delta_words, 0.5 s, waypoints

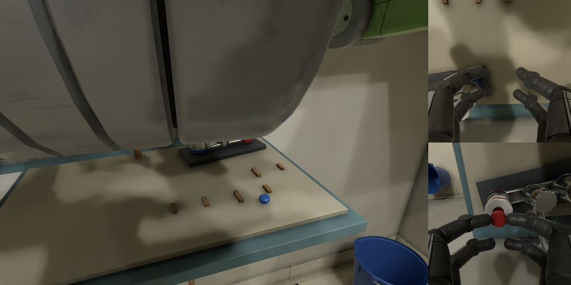R 75 198 712, 0 100 0, -97 0 -24, 17, tips 18 -17 131, 18 16 131, -18 13 130, -18 -14 130. L -107 197 550, 0 100 0, -97 0 -24, 42, tips 18 29 146, 18 -29 147, -18 -29 146, -18 29 147. Base. Camera 336, -1 41 91, 100 3 0

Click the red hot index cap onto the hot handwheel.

R left 2 down 13 near 1 tipaway 0 close 2t500501499i500499500m500500500r500500500 L right 0 open 1i500500500m500500500r500500499 B500500500
